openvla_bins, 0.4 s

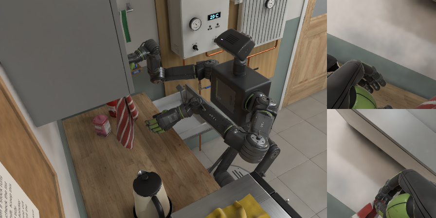R -210 -148 1215, -46 86 22, -69 -19 -70, 0, tips 16 46 121, 20 59 125, 4 56 123, -12 53 122, -28 55 109. L -56 49 1166, -68 13 72, 58 -50 64, 37, tips 14 -21 124, 21 -73 125, 4 -73 125, -13 -74 122, -28 -75 109. Base. Camera 2002, -9 -78 -62

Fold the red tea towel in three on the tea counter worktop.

125 116 118 125 125 132 0 128 128 128 128 128 128 128 128 128 128 128 128 128 128 128 129 123 126 145 118 129 105 128 128 128 128 128 128 128 128 128 128 128 128 128 128 128 128 128 128
